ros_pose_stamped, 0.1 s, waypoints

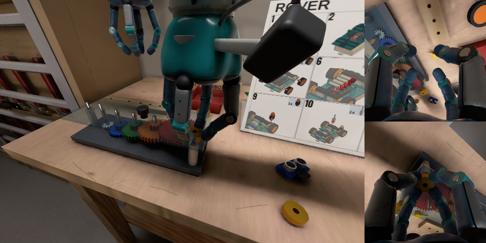R 300 89 87, -1 0 -100, 1 100 0, 18, tips 0 -16 123, 16 0 123, 0 16 123, -16 0 123. L 426 284 173, 0 0 -100, 86 50 0, 36, tips 0 25 123, 24 0 123, 0 -25 123, -25 0 123. Base. Head 26 33. Camera 157 39 198, 75 37 -55, 44 -90 0
right_pose: {position: {x: 0.2999, y: 0.0886, z: 0.0866}, orientation: {x: -0.007, y: -1.000, z: 0.002, w: 0.004}}
right_gripper: {position: 0.0183}
right_thumb: {thumb_x: 0.0000, thumb_y: -0.0159, thumb_z: 0.1231}
right_index: {index_x: 0.0159, index_y: 0.0000, index_z: 0.1229}
right_middle: {middle_x: 0.0000, middle_y: 0.0157, middle_z: 0.1228}
right_ring: {ring_x: -0.0159, ring_y: 0.0000, ring_z: 0.1228}
left_pose: {position: {x: 0.4265, y: 0.2840, z: 0.1733}, orientation: {x: -0.498, y: -0.867, z: 0.000, w: 0.002}}
left_gripper: {position: 0.0362}
left_thumb: {thumb_x: 0.0000, thumb_y: 0.0248, thumb_z: 0.1235}
left_index: {index_x: 0.0244, index_y: 0.0000, index_z: 0.1232}
left_middle: {middle_x: 0.0000, middle_y: -0.0248, middle_z: 0.1232}
left_ring: {ring_x: -0.0247, ring_y: 0.0000, ring_z: 0.1230}
base: {forward: 0.0000, left: 0.0000, turn_left: 0.000}
head: {pan: 0.454, tilt: 0.577}

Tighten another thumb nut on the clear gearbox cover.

right_pose: {position: {x: 0.2997, y: 0.0880, z: 0.0870}, orientation: {x: -0.291, y: -0.957, z: 0.007, w: 0.002}}
right_gripper: {position: 0.0046}
right_thumb: {thumb_x: 0.0000, thumb_y: -0.0039, thumb_z: 0.1180}
right_index: {index_x: -0.0021, index_y: 0.0010, index_z: 0.1139}
right_middle: {middle_x: 0.0000, middle_y: -0.0023, middle_z: 0.1138}
right_ring: {ring_x: 0.0011, ring_y: 0.0010, ring_z: 0.1138}
left_pose: {position: {x: 0.4264, y: 0.2839, z: 0.1734}, orientation: {x: -0.499, y: -0.866, z: -0.001, w: 0.002}}
left_thumb: {thumb_x: 0.0000, thumb_y: 0.0249, thumb_z: 0.1235}
left_index: {index_x: 0.0245, index_y: 0.0000, index_z: 0.1229}
left_middle: {middle_x: 0.0000, middle_y: -0.0249, middle_z: 0.1231}
left_ring: {ring_x: -0.0242, ring_y: 0.0000, ring_z: 0.1230}
